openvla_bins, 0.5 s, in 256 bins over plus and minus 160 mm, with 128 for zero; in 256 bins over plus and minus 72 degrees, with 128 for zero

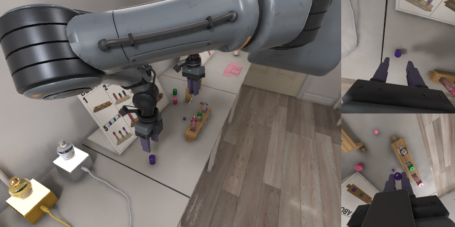R 109 -103 893, 8 86 50, 69 31 -65, 20. L -73 109 693, 0 77 64, 46 -57 68, 46. Camera 1440, 0 -77 -64

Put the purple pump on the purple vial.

144 120 120 148 152 119 38 128 128 128 128 128 128 124
